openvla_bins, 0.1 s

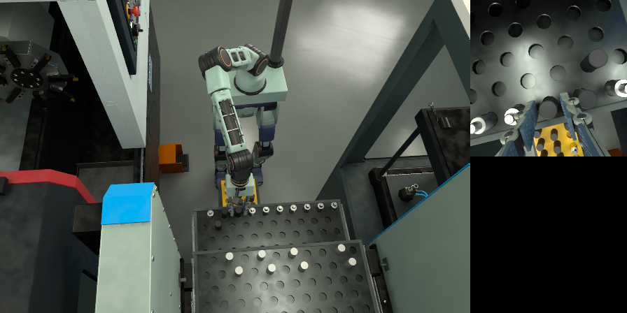R 13 203 1488, -2 68 73, -100 5 -7, 36. Base. Camera 1723, 4 -47 -88

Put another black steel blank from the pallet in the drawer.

128 128 128 128 128 128 67 128 128 128
